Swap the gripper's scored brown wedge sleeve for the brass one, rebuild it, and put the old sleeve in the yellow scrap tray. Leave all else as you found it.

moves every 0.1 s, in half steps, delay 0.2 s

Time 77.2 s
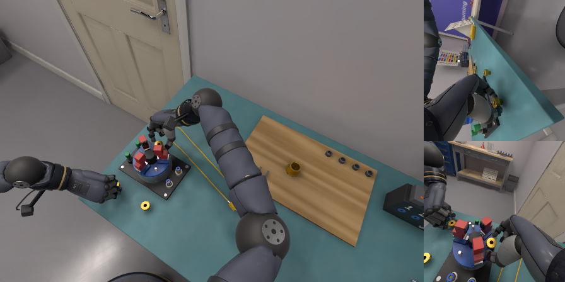C559 R465650338476592469421500561020t515523624i515571625m507544574r490540566l478539560e525610266 L432668311530582549415500553010t515471624i515437625m507455563r490457556l478459551e322630283

R500500500500502500500t500503500i500498500
R500500500500504500500t500511500i500490500
Rt500511500i500490500
R500500500t500501500i500499500
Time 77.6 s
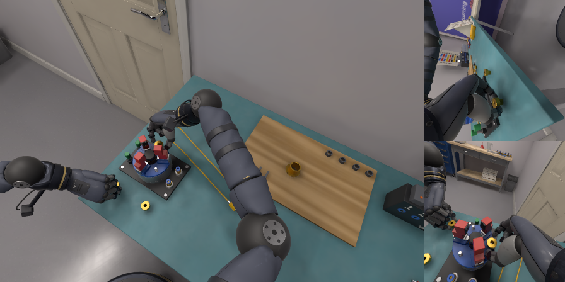C559 R465650338475592469422500562014t515526624i515568625m507544574r490540566l478539560e526610266 L432668311530582549415500553010t515471624i516437625m507455563r490457556l478459551e322630283

Rt500507497i501496498m500500499r500501499l501501499
R498500501499498498500t501515494i502487495m500500497r500500497l501501497 Lt502484496i502516495
R498498501500488500500t502521493i503482494
R498494501500478500500m500500497r500500497l501500497
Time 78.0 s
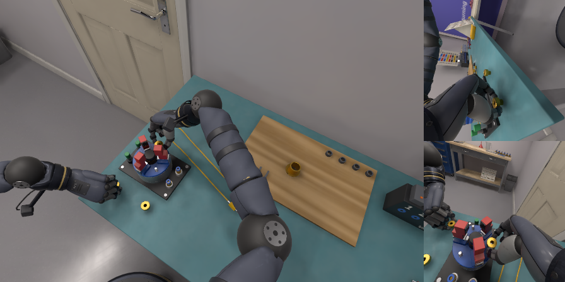C559 R465650338476592469422500562010t515529624i516564624m507544573r490540565l479540558e526610266 L432668311530582549415500553010t515471624i515437625m507455563r490457556l478459551e322630283

R496494502500470500500t502521493i503482494m500500497r500500497
R496494502502468499500i503481493m500500497r500500497l500500498
R496494500500478500500m500500497r500500497l500500498
Rt501520493m500500497l500500498
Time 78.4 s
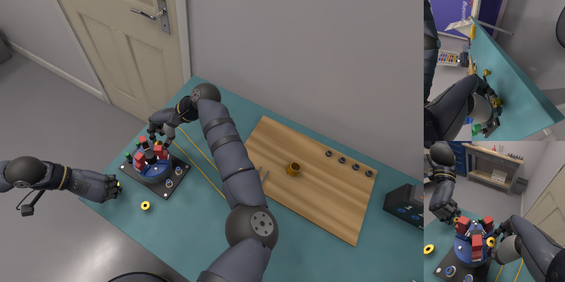C559 R466650338482592465411500546009t516530624i516564624m507544569r490540561l479540555e518609271 L432668311530582548415500553010t515471624i515437625m507455563r490457556l478459551e322630283

R499496498500498500500m500500497r500501497l500501498
R499498498
Rt501515495i501486495m500500498
Rt500505499i500495499m500500501r500499501l500499500
